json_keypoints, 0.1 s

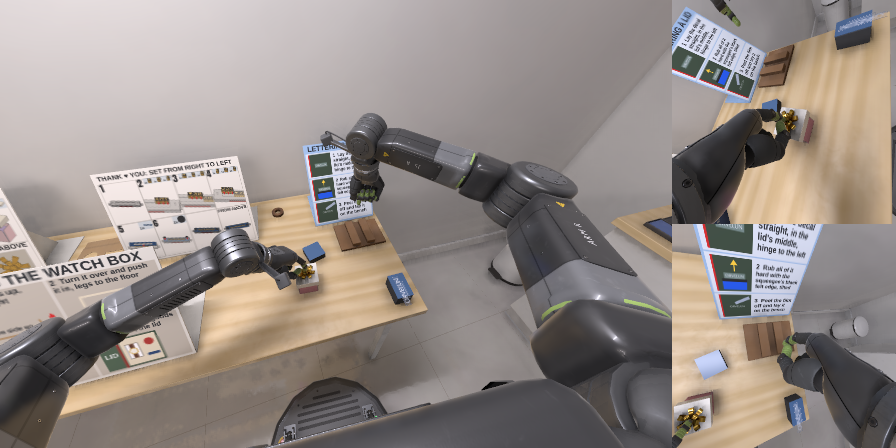R 519 -163 216, -33 27 -91, 70 -58 -42, 0, tips 33 78 95, 29 110 121, 5 41 64, -10 38 59, -22 37 55. L 396 57 101, -9 10 -99, -70 70 14, 0, tips 33 -78 95, 29 -110 122, 6 -40 64, -10 -38 58, -22 -38 55. Base. Camera 71 -15 654, 67 -14 -73, -20 -98 0
{"right": {"points": [558.0, -195.6, 325.0, 511.9, -157.4, 220.5, 525.8, -169.0, 212.1], "thumb": [33.2, 78.4, 94.9], "index": [28.8, 109.7, 121.3], "middle": [5.4, 40.5, 63.6], "ring": [-9.6, 37.8, 58.7], "little": [-21.9, 37.3, 54.6]}, "left": {"points": [407.3, 45.3, 219.8, 389.2, 64.3, 102.3, 403.3, 50.4, 99.6], "thumb": [32.8, -78.1, 94.6], "index": [28.6, -110.0, 121.6], "middle": [5.5, -40.2, 64.3], "ring": [-10.1, -37.9, 58.4], "little": [-22.2, -37.6, 54.6]}, "base": [0.0, 0.0, 0.000]}

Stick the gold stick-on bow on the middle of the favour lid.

{"right": {"points": [558.3, -196.3, 325.0, 512.3, -158.1, 220.5, 526.2, -169.7, 212.0], "thumb": [32.6, 79.1, 94.9], "middle": [5.5, 40.6, 63.5], "ring": [-9.6, 38.1, 58.5], "little": [-21.9, 37.1, 54.4]}, "left": {"points": [408.5, 44.9, 215.8, 390.3, 64.1, 98.3, 404.3, 50.1, 95.5], "thumb": [32.7, -78.0, 94.6], "index": [28.7, -110.0, 120.9], "middle": [5.6, -40.2, 64.4], "ring": [-10.2, -38.0, 58.3], "little": [-22.0, -37.1, 54.1]}}
